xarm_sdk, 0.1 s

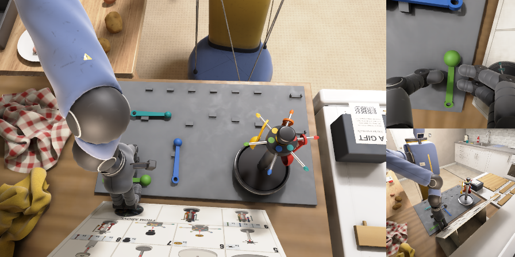R 940 -171 861, 0 -1 -100, 98 19 0, 25, tips 0 -24 159, 15 23 160, -15 23 160. Base. Camera 1040 48 1555, -37 -12 -92, -21 98 -5
arm.set_servo_cartesian([940.1, -171.3, 861.2, -179.9, 0.5, 100.7])
arm.set_gripper_position(139)
arm.move_thumb(0.0, -24.4, 158.7)
arm.move_index(15.2, 23.0, 159.9)
arm.move_middle(-15.2, 23.1, 160.0)
base.move(0.0, 0.0, 0.0)

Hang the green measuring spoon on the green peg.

arm.set_servo_cartesian([940.1, -171.3, 859.8, -179.9, 0.4, 100.2])
arm.set_gripper_position(88)
arm.move_thumb(0.0, -19.4, 158.7)
arm.move_index(15.2, 18.0, 159.9)
arm.move_middle(-15.2, 18.1, 160.0)
base.move(-0.1, 0.0, 0.0)
